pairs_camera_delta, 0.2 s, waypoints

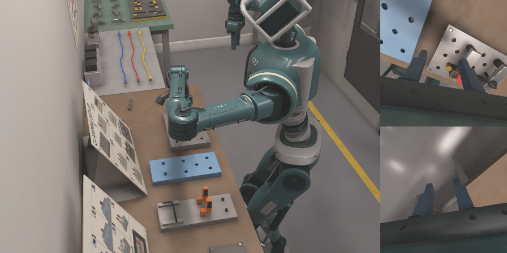R 202 -365 2016, 4 81 58, -41 54 -73, 35. L -34 -14 1702, 3 81 59, -41 -52 75, 58. Base. Camera 1108, -3 -81 -58

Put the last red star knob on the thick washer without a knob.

R: position x=+0 y=+0 z=+0 rotation rx=+0.1 ry=-0.1 rz=+0.0 | L: position x=-18 y=+32 z=-35 rotation rx=-0.9 ry=-19.2 rz=-14.3 | base forward=+0 left=+0 turn_left=+0.0
